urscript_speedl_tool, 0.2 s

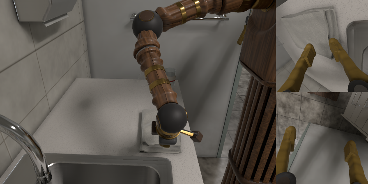R 562 282 1043, 0 100 -1, -100 0 6, 100. L 84 456 542, 3 78 62, -5 62 -78, 30. Camera 538, 0 47 88, 100 1 0

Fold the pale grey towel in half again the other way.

speedl(in_tool([0.000, 0.000, 0.000, 0.00, 0.00, 0.00]), a=5) # right
rq_move(0) # right
speedl(in_tool([0.004, -0.002, -0.005, -0.05, -0.01, 0.00]), a=5) # left
rq_move(178) # left
